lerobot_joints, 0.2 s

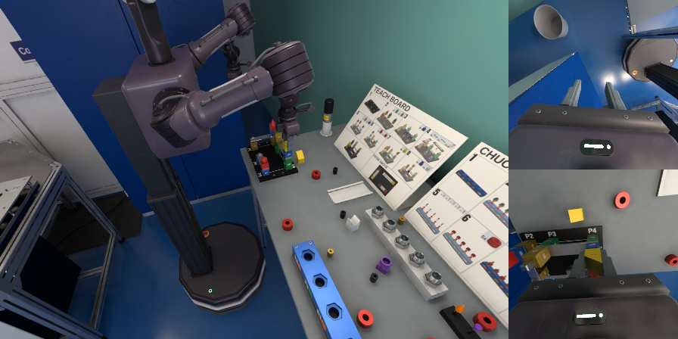R joints 114 20 -117 109 -66 16 -5, 424 -56 134, -1 0 -100, 3 -100 0, 27. L joints 114 3 107 108 65 18 -48, 323 534 142, -1 0 -100, -43 -90 0, 46. Torso joints 793. Base. Camera 180 -795 707, 10 74 -66, 97 -22 -11
{"right_j1.pos": 114.4, "right_j2.pos": 20.4, "right_j3.pos": -116.9, "right_j4.pos": 109.4, "right_j5.pos": -65.6, "right_j6.pos": 16.1, "right_j7.pos": -4.6, "right_grip.pos": 24, "left_j1.pos": 114.4, "left_j2.pos": 3.5, "left_j3.pos": 106.5, "left_j4.pos": 108.1, "left_j5.pos": 65.1, "left_j6.pos": 18.0, "left_j7.pos": -47.7, "left_grip.pos": 41, "t1.pos": 792.9, "forward.pos": 0.0, "left.pos": 0.0, "turn_left.pos": 0.0}

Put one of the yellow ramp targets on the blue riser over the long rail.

{"right_j1.pos": 113.9, "right_j2.pos": 20.3, "right_j3.pos": -117.2, "right_j4.pos": 109.3, "right_j5.pos": -65.3, "right_j6.pos": 15.6, "right_j7.pos": -4.6, "right_grip.pos": 0, "left_j1.pos": 114.4, "left_j2.pos": 3.4, "left_j3.pos": 106.6, "left_j4.pos": 108.1, "left_j5.pos": 65.1, "left_j6.pos": 18.0, "left_j7.pos": -47.7, "left_grip.pos": 41, "t1.pos": 792.9, "forward.pos": 0.0, "left.pos": -0.1, "turn_left.pos": 0.0}
